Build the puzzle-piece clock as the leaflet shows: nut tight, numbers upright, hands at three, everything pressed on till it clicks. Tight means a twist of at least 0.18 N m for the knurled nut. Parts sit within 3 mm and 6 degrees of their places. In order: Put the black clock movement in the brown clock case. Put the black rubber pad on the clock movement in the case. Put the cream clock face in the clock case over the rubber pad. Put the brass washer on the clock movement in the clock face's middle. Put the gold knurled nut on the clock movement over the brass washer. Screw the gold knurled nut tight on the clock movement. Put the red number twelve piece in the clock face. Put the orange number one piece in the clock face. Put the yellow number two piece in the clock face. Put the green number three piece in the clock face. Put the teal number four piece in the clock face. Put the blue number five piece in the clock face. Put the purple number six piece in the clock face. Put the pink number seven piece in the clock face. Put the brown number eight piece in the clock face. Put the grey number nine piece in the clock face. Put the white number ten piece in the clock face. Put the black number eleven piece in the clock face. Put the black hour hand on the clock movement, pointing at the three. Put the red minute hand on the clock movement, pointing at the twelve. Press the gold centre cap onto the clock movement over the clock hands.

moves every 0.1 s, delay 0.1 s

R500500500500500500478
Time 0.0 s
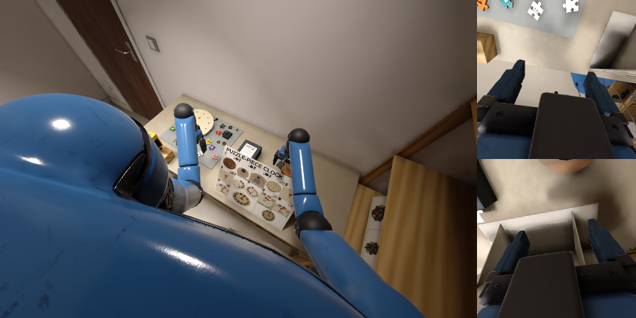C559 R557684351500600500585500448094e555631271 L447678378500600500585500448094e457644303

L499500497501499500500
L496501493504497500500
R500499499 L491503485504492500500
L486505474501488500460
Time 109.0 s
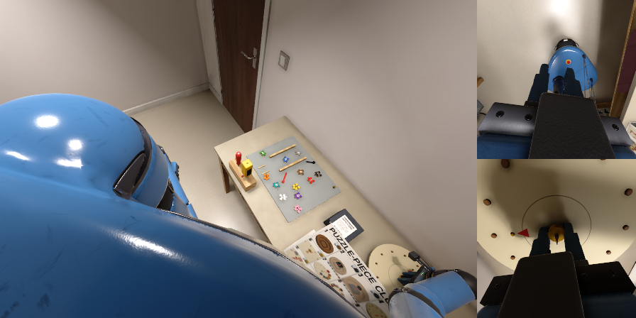C559 R678723236500600500412500453026e605633224 L424686335500600500599500515026e462650268

R500499500500552500500
R500499500500552500500
R500499500500552500500
R500499500500553500500
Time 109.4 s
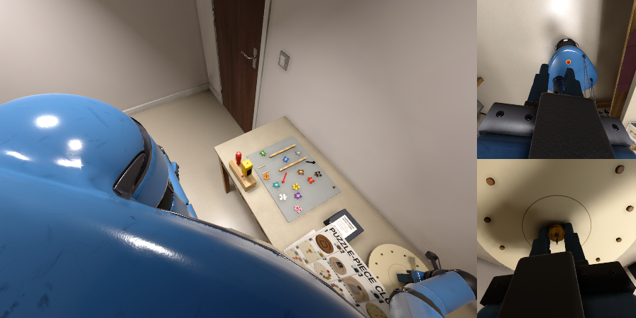C559 R678723236500600500405500531026e606633224 L424686335500600500599500515026e463650268

R500499500500552500500
R500499501500548500500
R500499501500530500500
R500499500500510500500
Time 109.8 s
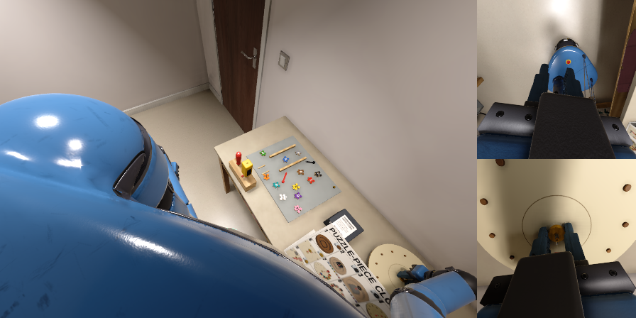C559 R678723236500600500454500589026e606633224 L424686335500600500599500515026e463650268

R500499500
hold
R500499500500500500514
R500499500500500500508
hold
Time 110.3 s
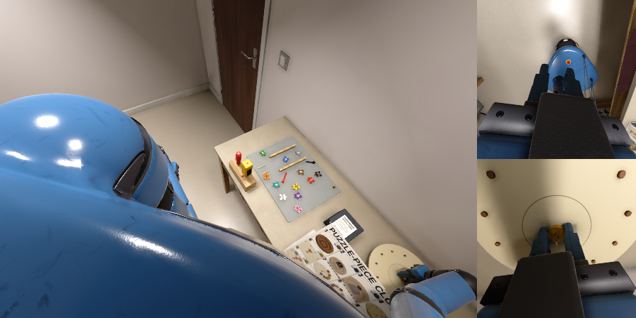C559 R678723236499600500462500593026e606632224 L424686335500600500599500515026e463650268

hold
hold
hold
R499500500500497500500
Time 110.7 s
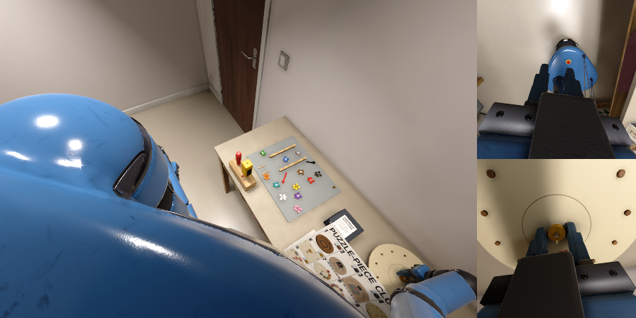C559 R678723236500600500462500593034e606632224 L424686335500600500599500515026e463650268

R499500500500478500500
R500499500500458500500
R500499499500449500500
R500499499500448500500
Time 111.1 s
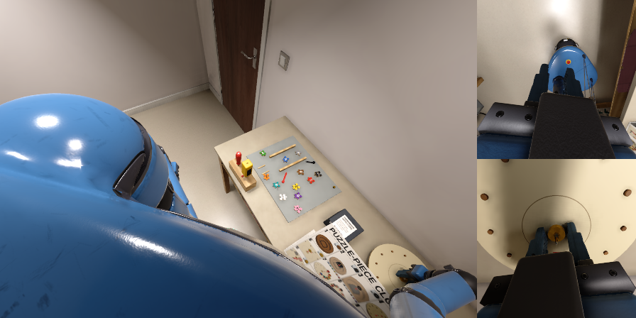C559 R678723236500600500434500575034e606633224 L424686335500600500599500515026e463650268

R500500500500448500500
R501500500500448500500
R501500500500448500500
R500499499500448500500
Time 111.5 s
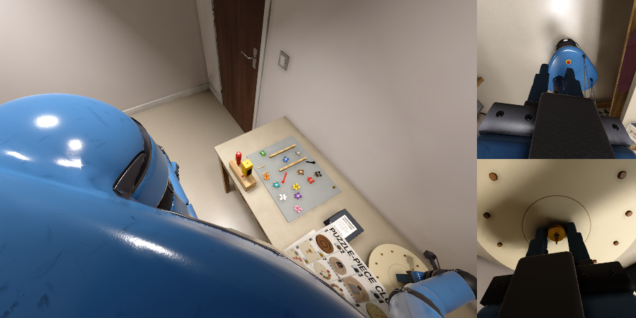C559 R678723236500600499400500505034e606633224 L424686335500600500599500515026e463650268

R500499499500448500500
R500500500500448500500
R500500500500448501500
R499500500500448501500
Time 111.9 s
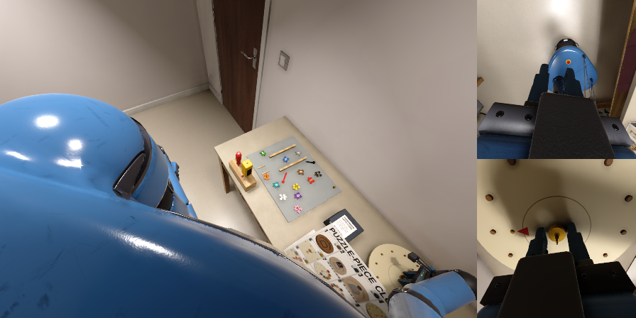C559 R678723235501600500427500431034e605633224 L424686335500600500599500515026e463650268

R500500500500449500500
R500500500500448500500
R500499500500448500500
R500499500500448500500
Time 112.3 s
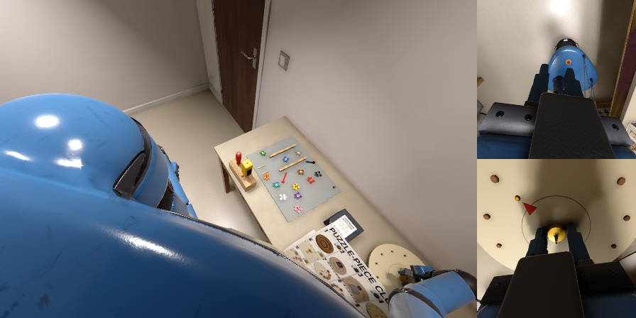C559 R678723235500600500499500400034e605633224 L424686335500600500599500515026e463650268

R499500500500448500500
R500500500500448500500
R500500500500448500500
R500500500500448500500
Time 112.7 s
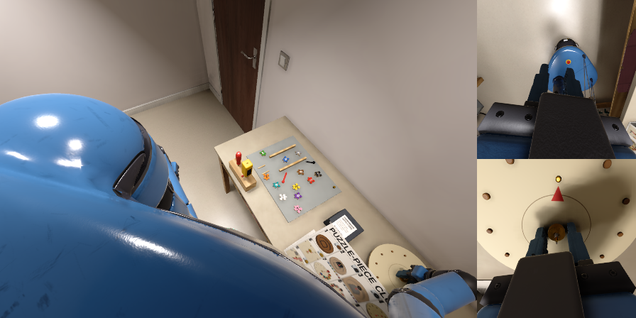C559 R678723235500600500571500430034e605633224 L424686335500600500599500515026e463650268

R499500500500448500500
R500499500500448500500
R500499500500448500500
R500500500500449500500
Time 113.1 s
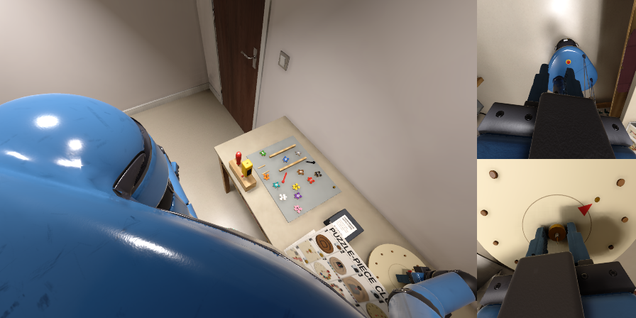C559 R678723236500600500600500502034e605633224 L424686335500600500599500515026e463650268

R500500500500449500500
R500499500500452500500
R500500500500470500500
hold
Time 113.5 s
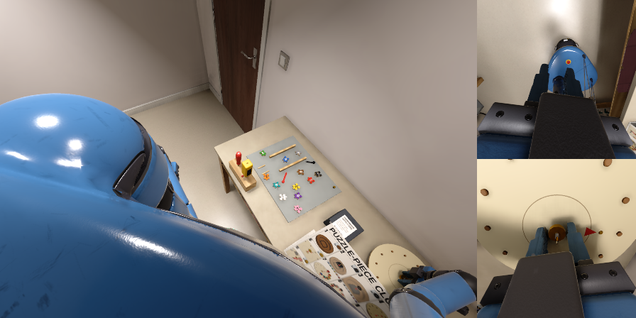C559 R678723236500600500570500571034e606633224 L424686335500600500599500515026e463650268

R500499500500498500500
hold
hold
R500500500500501500466
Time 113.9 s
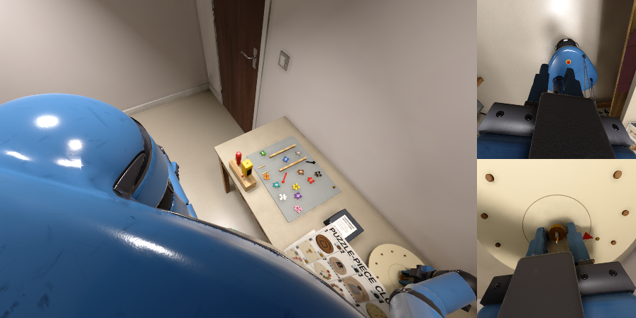C559 R678723236499600500563500578034e606633224 L424686335500600500599500515026e463650268

hold
hold
hold
hold
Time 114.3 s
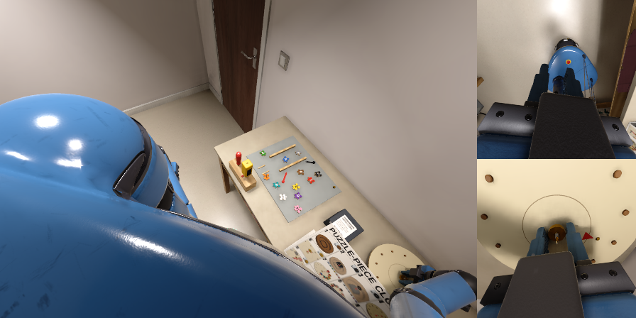C559 R678723236500600500563500577026e606633224 L424686335500600500599500515026e463650268

hold
R500500499500503500500
R500500499500521500500
R500500499500541500500
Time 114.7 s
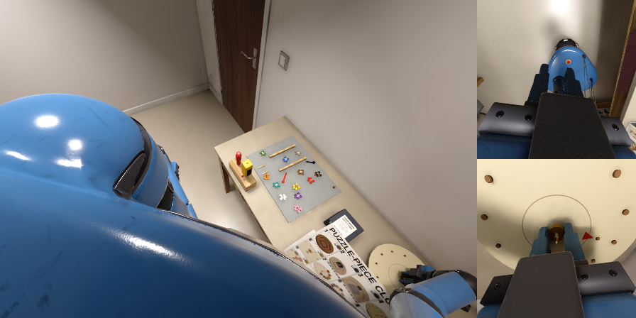C559 R678723236499600500565500576026e606633224 L424686335500600500599500515026e463650268

R500500499500549500500
R500501499500550500500
R500501500500551500500
R500501500500551500500
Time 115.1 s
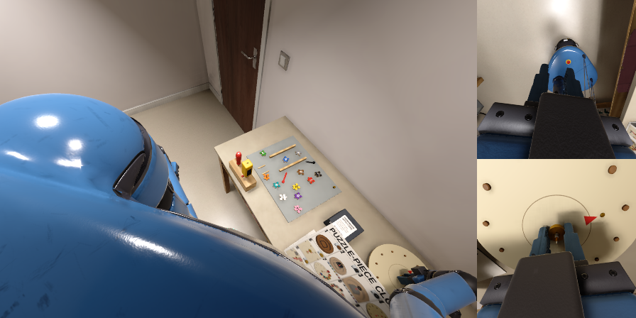C559 R678723235500600501598500517026e606633224 L424686335500600500599500515026e463650268

R500501499500550500500
R499502499499550500500
R499502499499551500500
R499502499500551500500
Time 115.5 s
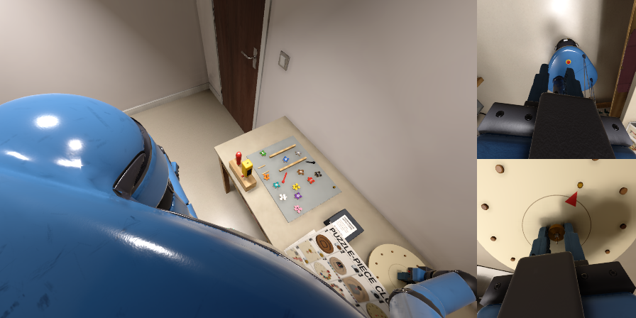C559 R678723235500600500582500443026e606633224 L424686335500600500599500515026e463650268

R500502499500550500500
R500502499500550500500
R500502499500550500500
R500503499500550500500
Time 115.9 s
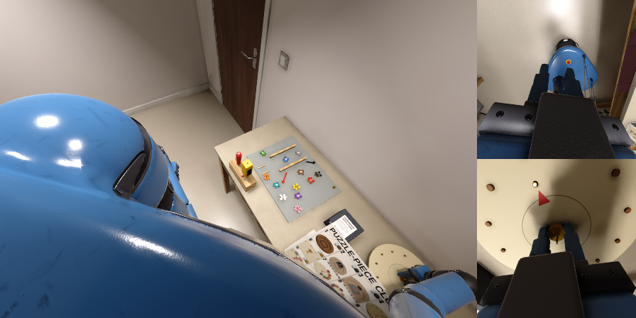C559 R678723235500600500519500402026e606633224 L424686335500600500599500515026e463650268

R500503499500551500500
R500503499500551500500
R500503499500550500500
R500503499500550500500
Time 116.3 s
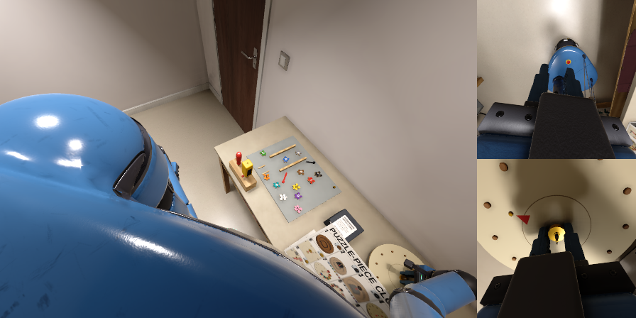C559 R679723235500600500445500417026e606633224 L424686335500600500599500515026e463650268

R499504499500551500500
R499504499500548500500
R499504499500537500500
R499504499500525500500
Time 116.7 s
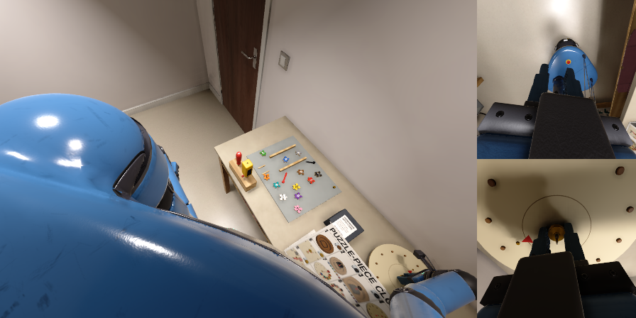C559 R679723235500600500402500478026e606633224 L424686335500600500599500515026e463650268

R499504499500520500500
R499504499500518500500
R499504499500511501500
hold
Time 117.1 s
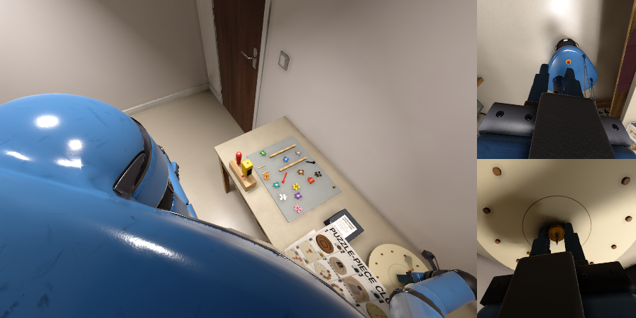C559 R678723235500600500401500510026e606633224 L424686335500600500599500515026e463650268

hold
R499503500500504500500
R500503500500509500500
R500503500500510500500
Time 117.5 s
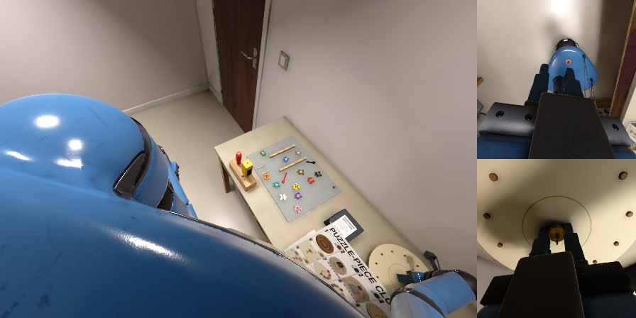C559 R678723235500600500401500516025e606633224 L424686335500600500599500515026e463650268

R500503500500509500500
R500503500500506500500
hold
hold
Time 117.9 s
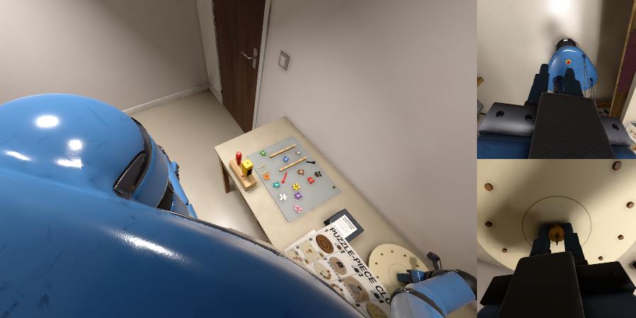C559 R679723235500600500404500528025e607632224 L424686335500600500599500515026e463650268

R500501500
R500500500500501500514
R500499500500501500512
hold
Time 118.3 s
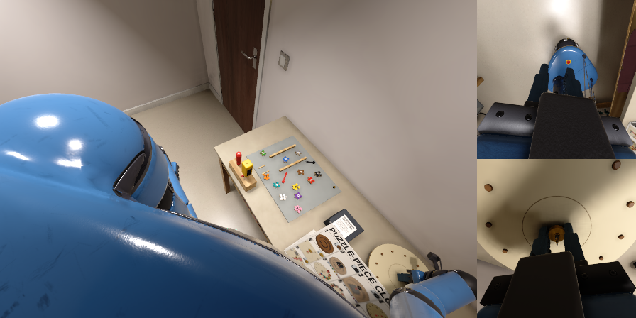C559 R678723235500600500404500528025e606633224 L424686335500600500599500515026e463650268

hold
hold
R500500500
R500499500
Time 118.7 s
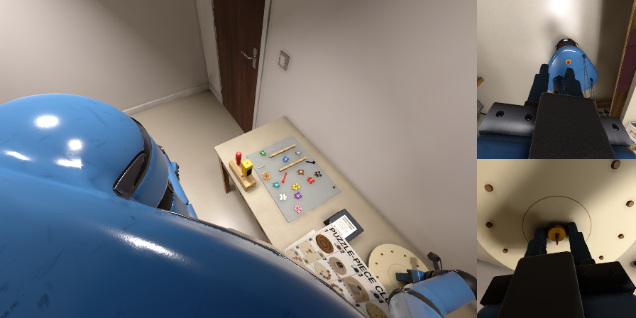C559 R678723235500600500404500529037e605633224 L424686335500600500599500515026e463650268

R500492500
R500484501
R499473502500497500500
R497467505500493501500
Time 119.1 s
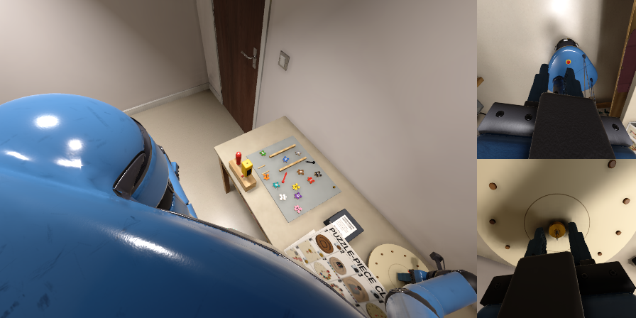C559 R678720236500600500404500529037e603634224 L424686335500600500599500515026e462650268

R496474512500484500500
R494486520500475500500
R493494525500469501500
R493499527500466501500
